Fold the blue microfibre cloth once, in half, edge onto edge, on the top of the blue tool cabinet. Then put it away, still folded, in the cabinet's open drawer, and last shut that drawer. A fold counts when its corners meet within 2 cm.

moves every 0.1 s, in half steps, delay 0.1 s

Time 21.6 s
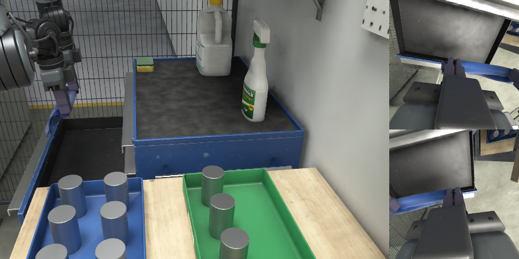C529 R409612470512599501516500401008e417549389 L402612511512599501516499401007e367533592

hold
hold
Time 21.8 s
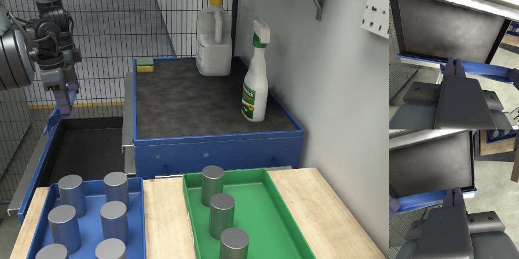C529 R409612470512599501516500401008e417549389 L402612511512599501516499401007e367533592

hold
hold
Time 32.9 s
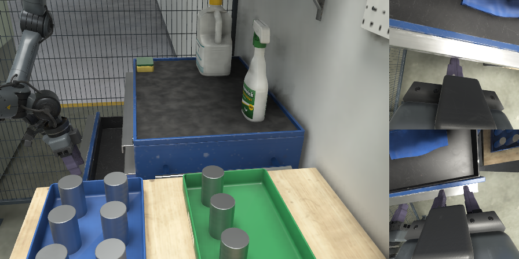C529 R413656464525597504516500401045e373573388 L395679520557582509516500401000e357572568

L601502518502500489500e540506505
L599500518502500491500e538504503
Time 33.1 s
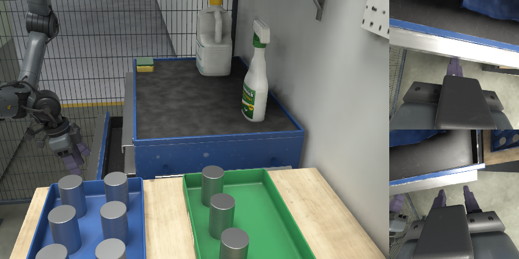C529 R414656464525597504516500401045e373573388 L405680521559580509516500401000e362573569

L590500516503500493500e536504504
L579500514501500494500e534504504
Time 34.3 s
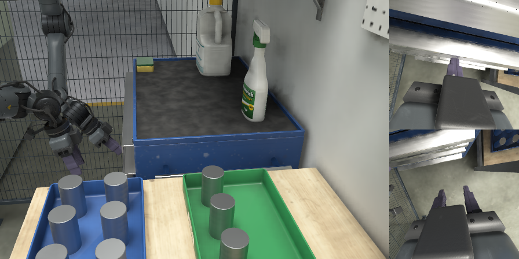C529 R414656464525597504516500401045e373573388 L432680526563577510516500401000e373573571

L513500503
L515500503
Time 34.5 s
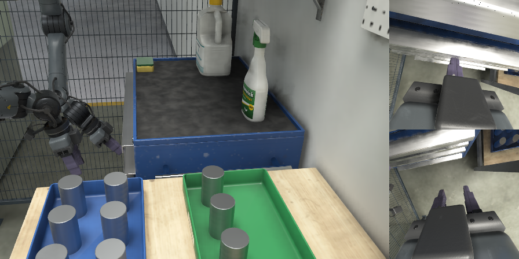C529 R414656464525597504516500401045e373573388 L432680526563577510516500401000e374573571

L513500503
L511500502
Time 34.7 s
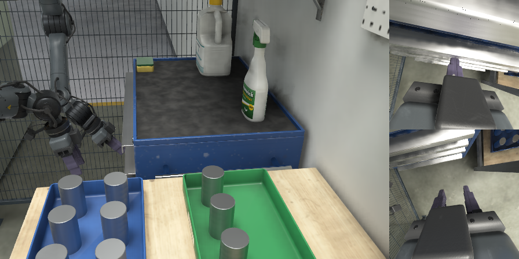C529 R414656464525597504516500401045e373573388 L434680526563577510516500401000e374573571

L509500502
L511500502
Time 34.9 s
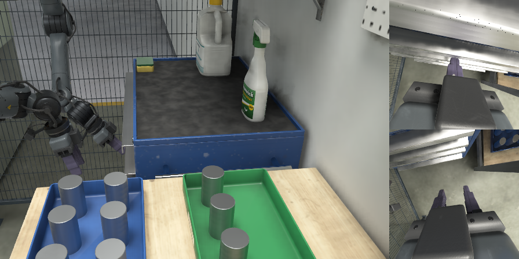C529 R414656464525597504516500401045e373573388 L435680526563577510516500401000e375573571

L515500503
L519500504
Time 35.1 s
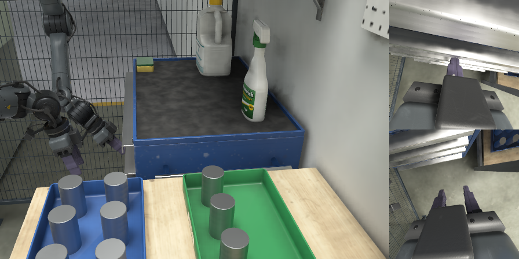C529 R413656464525597504516500401045e373573388 L435680526563577510516500401000e375573571

L524500505
L506500501500500500500
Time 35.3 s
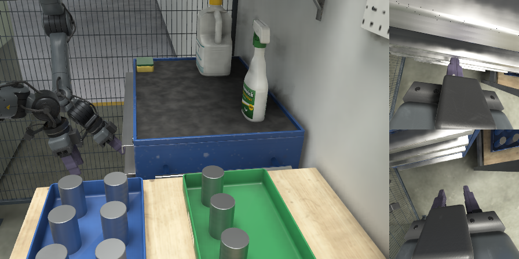C529 R413656464525597504516500401045e373573388 L435680526563577510516500401000e375573571

hold
hold
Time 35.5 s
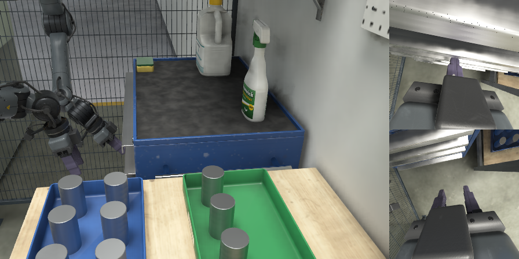C529 R414656464525597504516500401045e373573388 L435680526562578510516500401000e375573572

hold
hold
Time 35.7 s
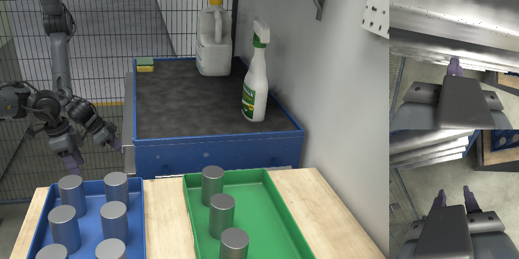C529 R413656464525597504516500401045e373573388 L435680526562578510516500401000e375573572

hold
L506500501501498498500
L498498499
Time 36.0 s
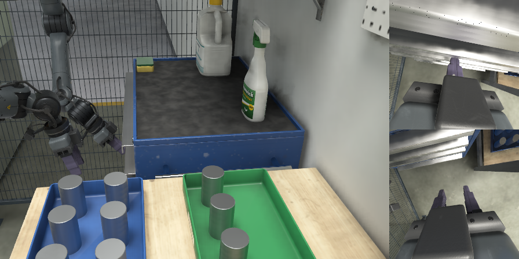C529 R413656464525597504516500401045e373573388 L435680526563577510516500401000e375573572

L485496497500500498514
L464494494500502500510
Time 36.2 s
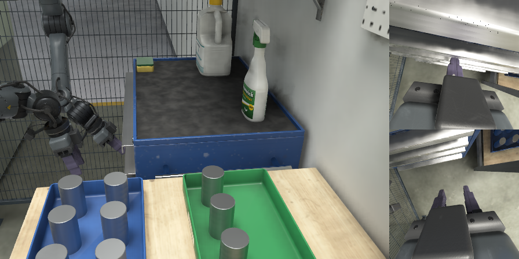C529 R414656464525597504516500401045e373573388 L435680526563577511516500401000e374573571

L445490492500500500537
L440482489
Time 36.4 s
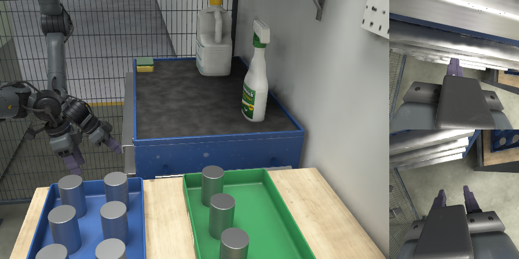C529 R414656464525597504516500401045e373573388 L430679526563577510516500401003e373573571

L442476489500500500540e477494507
L444476490500500500540
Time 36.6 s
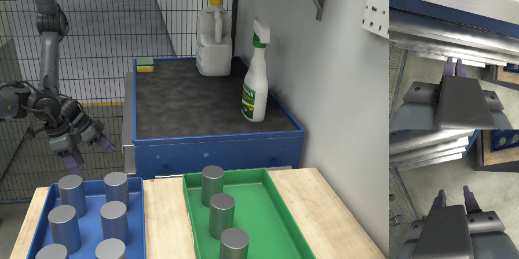C529 R414656464525597504516500401045e373573388 L423676524563577510516500401010e369573572

L449476491500500500540
L459482493500500500540
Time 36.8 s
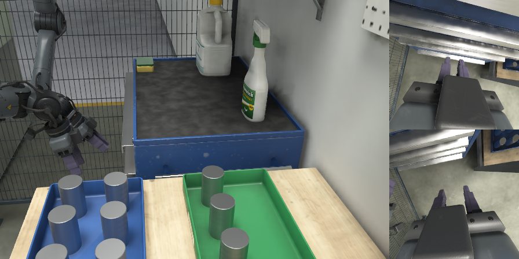C529 R414656464525597504516500401045e373573388 L417674523563577510516500401027e367572573

L476488495500500498540
L489494498500500500527
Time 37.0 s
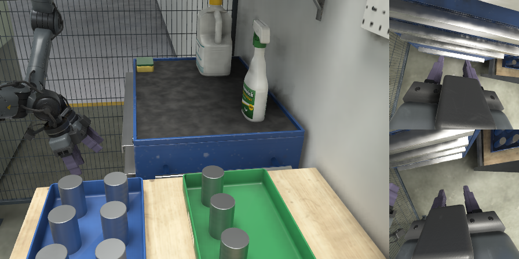C529 R414656464525597504516500401045e373573388 L413672523563577510516500401056e364571573

L498498499
hold
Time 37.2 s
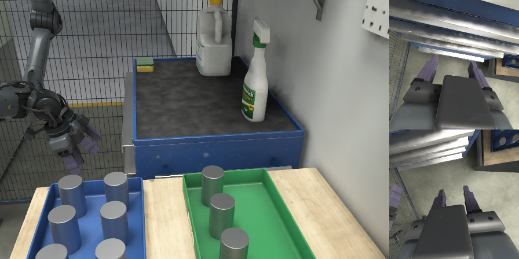C529 R414656464525597504516500401045e373573388 L412671523563577510516500401076e363571573

hold
hold
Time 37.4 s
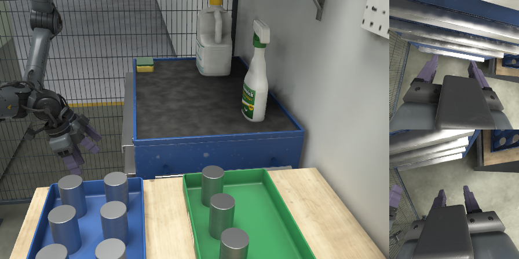C529 R414656464525597504516500401045e373573388 L412671522563577510516500401076e363571573

hold
hold
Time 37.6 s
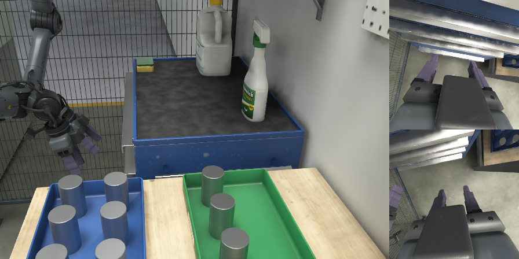C529 R414656464525597504516500401045e373573388 L412671522563577510516500401076e363571573

hold
hold
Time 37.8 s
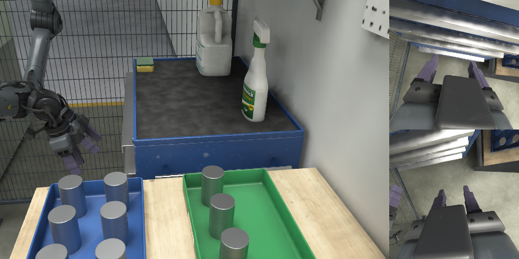C529 R414656464525597504516500401045e373573388 L413671522563577510516500401076e363571573

hold
hold
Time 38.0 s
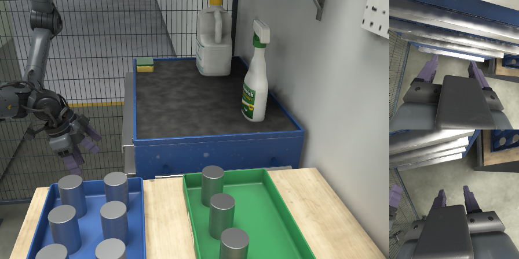C529 R414656464525597504516500401045e373573388 L413671522563577510516500401076e363571573

done
